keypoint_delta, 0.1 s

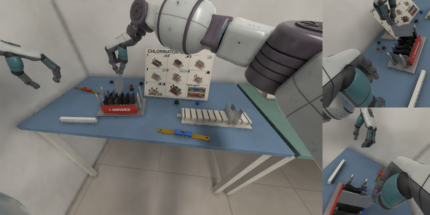R -208 208 527, -14 99 -2, -96 -13 24, 0, tips 21 52 152, 25 67 154, 9 56 78. L -506 219 432, 0 100 0, -60 0 -80, 50, tips 22 -23 153, 30 -93 154, 6 -93 154. Camera 424, 0 65 76, 100 0 0

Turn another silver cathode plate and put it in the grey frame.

R499505499499500501499500501t507531486i506471485m500500500 L499500500498499496503499503t500500500i500501500m500500500
